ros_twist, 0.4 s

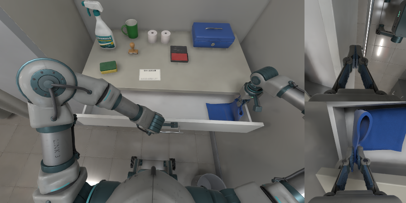R 500 -461 882, -3 -17 -98, 0 98 -17, 7. L 362 5 841, 24 0 -97, -97 1 -24, 0. Base. Camera 156 0 1505, 47 3 -88, 5 -100 0

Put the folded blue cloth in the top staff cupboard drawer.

right_twist: {linear: {x: 0.000, y: 0.071, z: -0.040}, angular: {x: 0.18, y: 0.01, z: 0.00}}
right_gripper: {position: 0.007}
left_twist: {linear: {x: 0.000, y: -0.001, z: 0.000}, angular: {x: 0.00, y: 0.00, z: 0.00}}
left_gripper: {position: 0.000}
cmd_vel: {linear: {x: 0.000, y: 0.000}, angular: {z: 0.000}}
